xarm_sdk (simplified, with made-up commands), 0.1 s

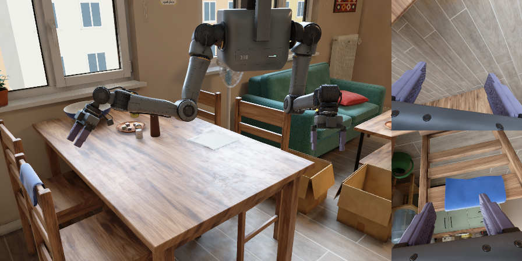R 270 -816 176, 32 -56 -77, 87 49 0, 70. L 466 158 145, 36 -10 -93, 26 97 0, 94. Base. Camera 1498 -522 658, -92 14 -36, 16 99 -2
right.set_servo_cartesian([270.5, -816.4, 176.4, 179.9, 40.0, 119.5])
right.set_gripper_position(633)
left.set_servo_cartesian([466.2, 158.4, 144.9, -180.0, 21.9, 165.1])
left.set_gripper_position(850)
base.move(0.0, 0.0, 0.0)

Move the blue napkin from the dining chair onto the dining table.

right.set_servo_cartesian([270.5, -816.5, 169.2, 179.9, 40.1, 119.6])
left.set_servo_cartesian([466.3, 158.4, 137.6, -180.0, 21.9, 165.1])
base.move(0.1, 0.2, 0.0)
